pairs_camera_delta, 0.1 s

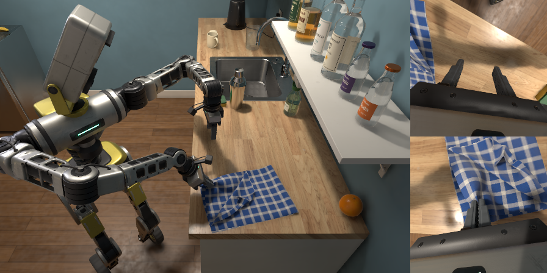R 17 177 1012, 56 53 64, 21 66 -72, 3. L 26 -21 1122, 0 74 68, -21 -66 72, 60. Camera 1775, 0 -74 -68

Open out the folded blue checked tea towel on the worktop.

R: position x=+2 y=-2 z=-14 rotation rx=+0.7 ry=+1.8 rz=-2.0 grip=-3 | L: position x=+0 y=+0 z=+0
